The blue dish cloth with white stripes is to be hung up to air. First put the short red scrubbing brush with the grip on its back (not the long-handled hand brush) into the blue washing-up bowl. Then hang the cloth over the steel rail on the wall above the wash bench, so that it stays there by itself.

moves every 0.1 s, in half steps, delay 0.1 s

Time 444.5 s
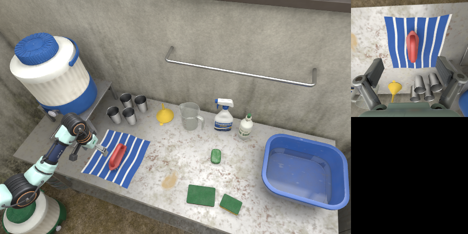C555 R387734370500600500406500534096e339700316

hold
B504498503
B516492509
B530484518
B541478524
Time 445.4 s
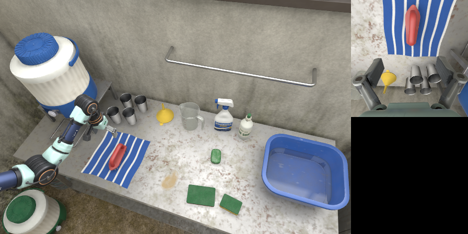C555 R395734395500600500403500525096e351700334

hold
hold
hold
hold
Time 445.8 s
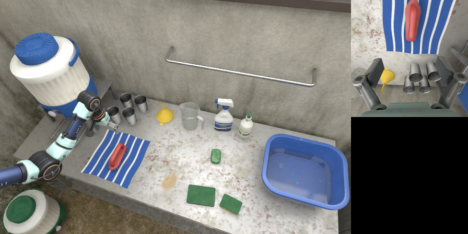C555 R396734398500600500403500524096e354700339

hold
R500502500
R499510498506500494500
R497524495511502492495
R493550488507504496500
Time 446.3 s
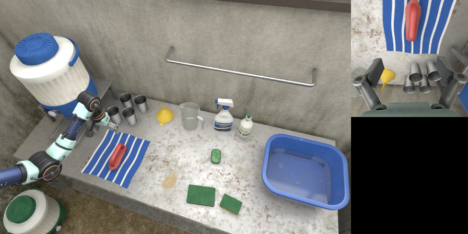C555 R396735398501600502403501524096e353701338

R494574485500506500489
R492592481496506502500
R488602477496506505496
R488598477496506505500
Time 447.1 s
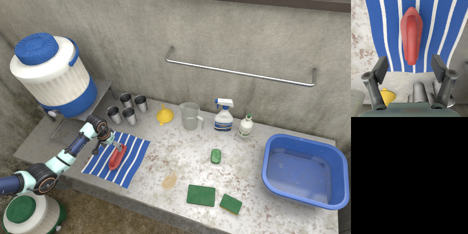C555 R392767391500600500405500531081e348708329

hold
hold
hold
R496510502500500500496
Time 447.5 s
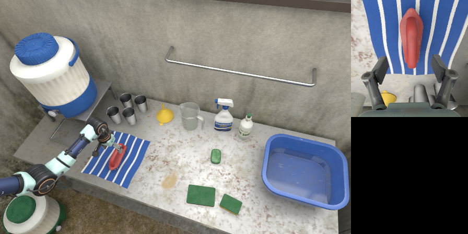C555 R392769391500600500405500532081e348709329

R494522506500500500485
R490540507500502500500
R489554508500504500480
R491560505
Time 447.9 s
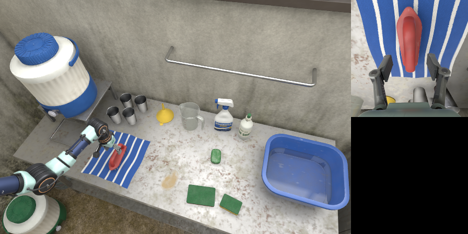C555 R391775392500600500406500533065e347708330

R495556503502502499485
R499540503
R500528500
R500514500
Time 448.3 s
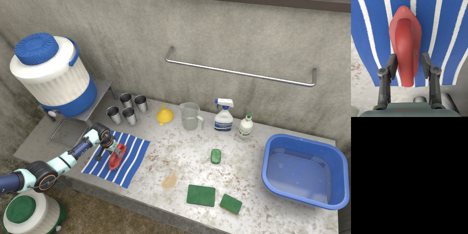C555 R390785393500600500406500534046e348707332

hold
hold
R502500499500500500460
R502500499500500500460
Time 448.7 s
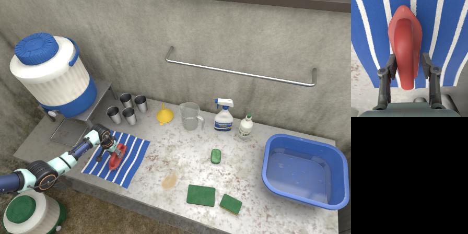C555 R390787393500600500406500534046e348707332

R500500500500500500460
R498500501500500500464
hold
R500500500
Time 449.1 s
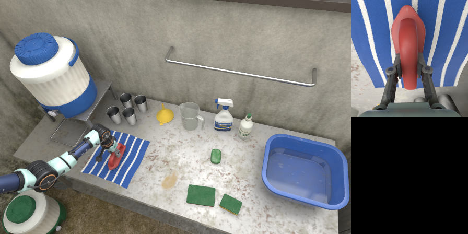C555 R390787393500600500406500534024e348707332

hold
hold
R500486500
R500466500
R501434502
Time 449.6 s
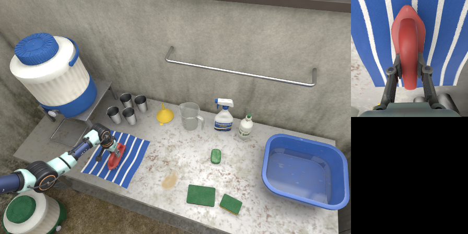C555 R390785392500600500406500534024e348707332

R501406502
R501388502500500500500
R501378502502500499500
R501380502504500498500
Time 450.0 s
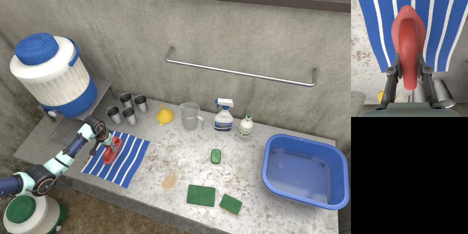C555 R390764393501600501406501534024e346709329

R500394500504500498500
R501424502504500498500
R502450504504500498500
R501476502
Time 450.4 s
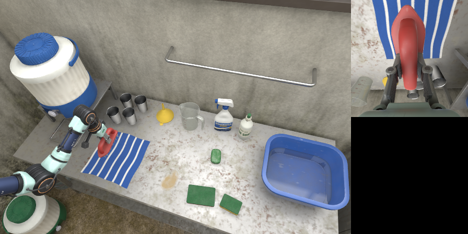C555 R390745393503600505406501534024e346709329

hold
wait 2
B500499499
B503496497
B507491494
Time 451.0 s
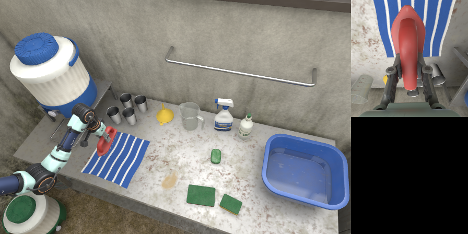C555 R390743393503600505406501534024e347709330

B512485491
B515480488
B519475485
B522470482
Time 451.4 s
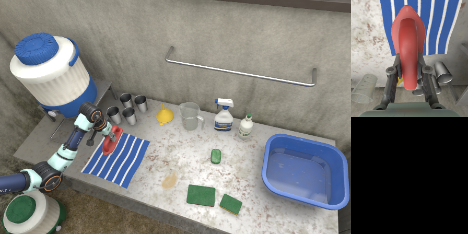C555 R399743394503600505407501537024e355709332

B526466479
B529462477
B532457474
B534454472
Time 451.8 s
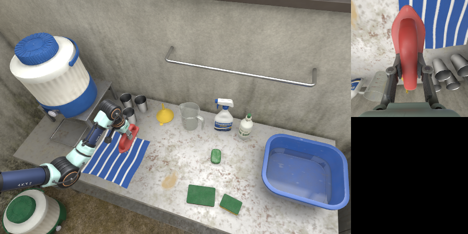C555 R421743396504600505409501542024e373709337

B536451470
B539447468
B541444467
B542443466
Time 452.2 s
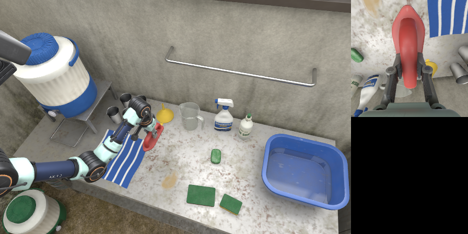C555 R454743396504600505413501550024e401709341

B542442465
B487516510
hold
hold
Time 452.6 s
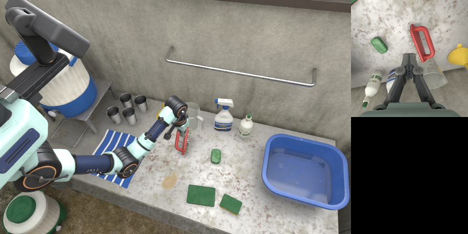C555 R487740395506600505417502555000e425708343

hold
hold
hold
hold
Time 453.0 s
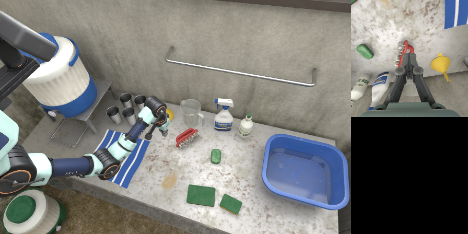C555 R465743396504600504415501552000e410709343

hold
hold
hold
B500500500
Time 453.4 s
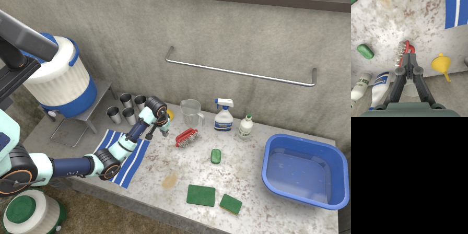C555 R466743396504600504415501553000e411709343

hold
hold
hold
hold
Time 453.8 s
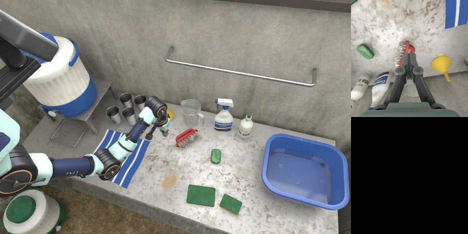C555 R466743396504600504415501553000e411709343

B502500499
B513499494
B529496487
B543493481
B552492477
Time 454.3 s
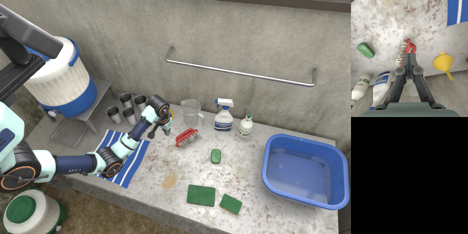C555 R470743398504600504416501554000e415709346

B554492476
B548493479
B538494483
B523496490
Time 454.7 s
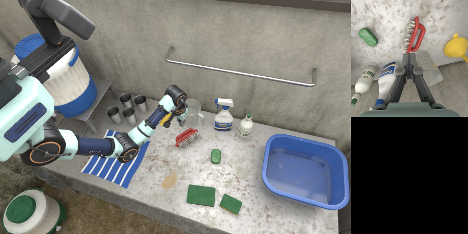C555 R489743410505600504420501559000e430709362

hold
hold
hold
hold
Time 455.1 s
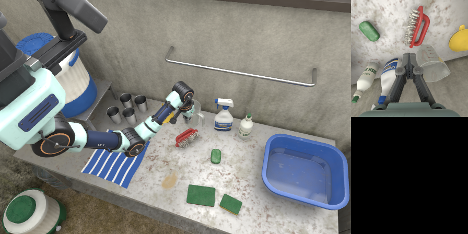C555 R494743413504600504421501561000e434708366

hold
hold
R499512499500504500510
R496530496499510501540
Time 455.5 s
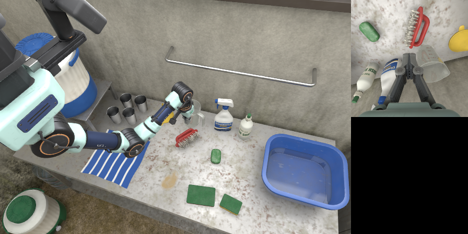C555 R494743413505600504421501561000e434709366

R490556493499518504500
R486576492497526506540
R484588490497530506540
R486586489497530503540
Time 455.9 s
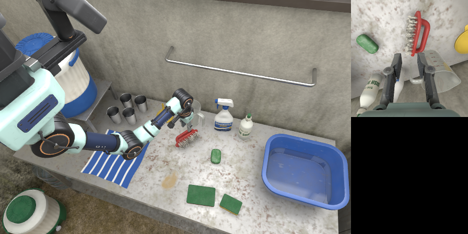C555 R492756411502600502431500572038e432710364

R489566492499522501535
R493540496499514501500
hold
R500504500
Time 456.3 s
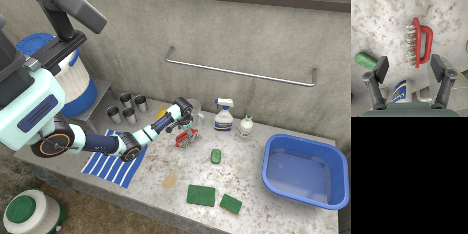C555 R490768410500600500442500581080e430712363

hold
hold
R500510503
R501522507500500500496
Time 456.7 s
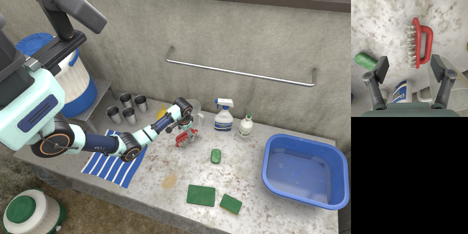C555 R490769410500600500442500581080e430712363

R500540514
R502556518500500500493
R502566518
R503568517501500499495
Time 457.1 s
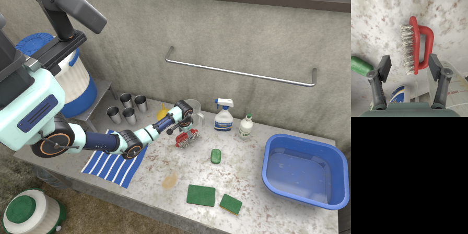C555 R490779413500600499442500582071e431710365

R500562508
R501552504501500499497
R501540501
R501528501
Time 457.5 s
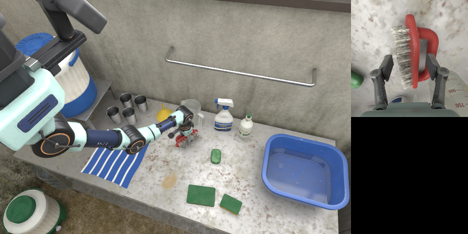C555 R490791415500600499442500582064e435707368

R499514499
R500504500
hold
R500500500500500500460
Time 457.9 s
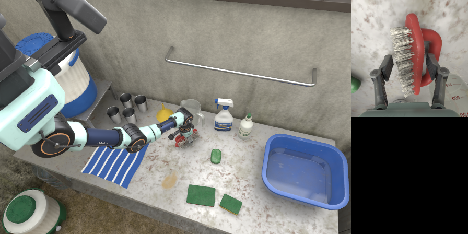C555 R490794415500600500442500582064e436706369

R500500500500500500460
R500500500500500500460
R500500500500500500460
R500500500500500500460
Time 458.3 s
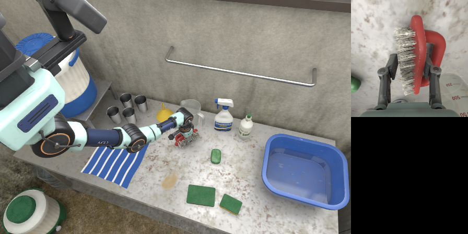C555 R490794415500600500442500582041e436706369

R500500500500500500464
hold
hold
R500488500
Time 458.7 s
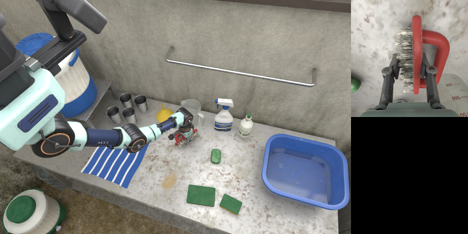C555 R490794415500600500442500582035e436706369

R499470499
R499442496
R497418492
R500398489500500500500
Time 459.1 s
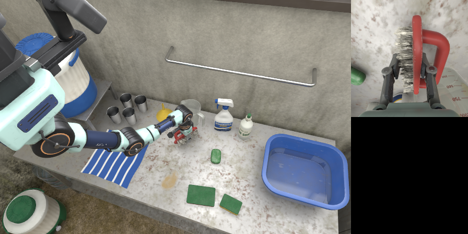C555 R490785414501600500442500582035e433708367

R503386486501500499500
R508384483503500497500
R511386480504500496500
R517392480504500496500
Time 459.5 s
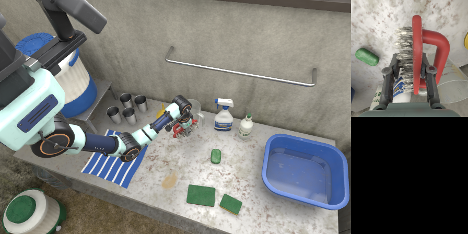C555 R491761411503600502442500581035e429712363

R518408481503500494500
R517434486503500494500
R510460490
R506480494501500499500
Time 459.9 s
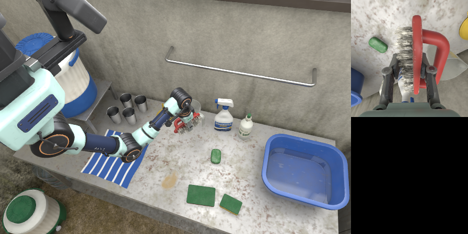C555 R494744407507600505442500582035e431712361

hold
hold
hold
hold
B503496496
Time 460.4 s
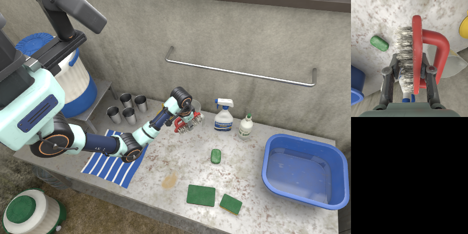C555 R494743407508600506442500582035e431711361

B509489490
B516481482
B523474474
B528467467
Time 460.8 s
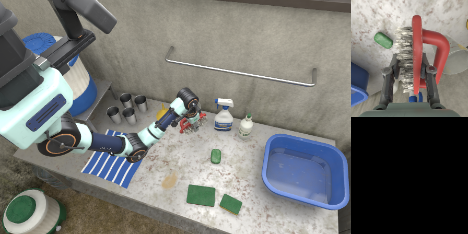C555 R503743404508600506445500584035e437711361

B533460462
B537455458
B540452453
B543448449
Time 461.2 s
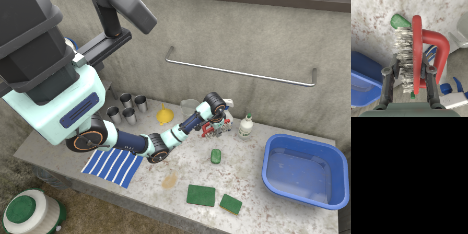C555 R533743394508600505455500589035e460711359

B543447449
B545445448
B544446449
B541449451
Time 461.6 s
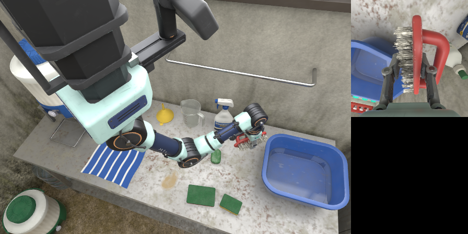C555 R570743376509600503469500595035e492711353

B539451453
B536456457
B532462463
B528468468
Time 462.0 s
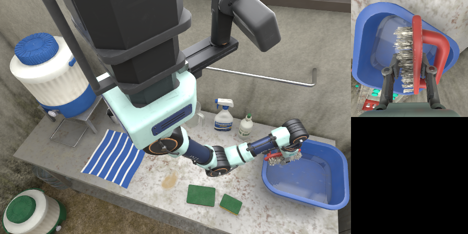C555 R599743355509600502482499598035e520711342

B523474474
B516482482
B509490490
hold
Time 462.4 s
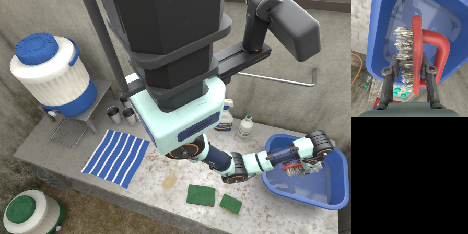C555 R613743343509600501489500599035e535711335

hold
hold
hold
hold
R509500507499500502500
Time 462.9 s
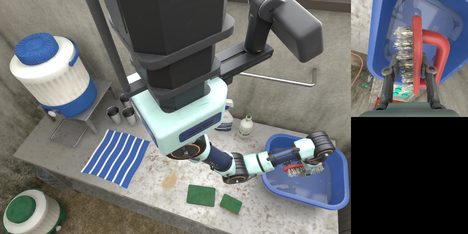C555 R613743343509600501489500599035e536711334

R517504513499498504500
R531516523500498508500
R540532530499496512500
R540556530499496510500
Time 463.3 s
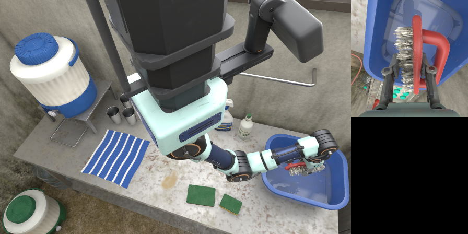C555 R617745346506600501488500599035e541709336

R527578522
R514594510500500500500
R505594504500500500500
R502584501
